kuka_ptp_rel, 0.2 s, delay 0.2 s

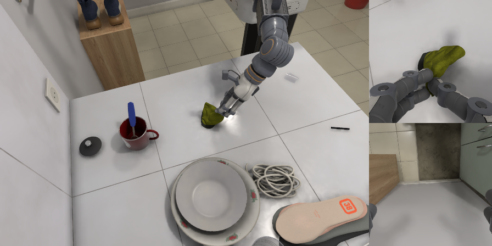R joints -20 106 261 0 -106 -70, 668 46 257, 0 0 -100, 0 100 0, 126, tips 0 -75 146, 12 74 147, -12 74 147. L joints 68 84 100 33 -77 -9, 379 631 66, 55 -5 -84, -38 -90 -19, 0, tips 0 6 145, 12 -5 148, -12 -7 145. Torso joints 607. Camera 599 1068 696, -12 -56 -82, -96 29 -6

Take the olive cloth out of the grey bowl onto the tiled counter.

L: PTP_REL {A1 1.33, A2 -1.48, A3 -13.2, A4 0.36, A5 1.08, A6 -1.19}
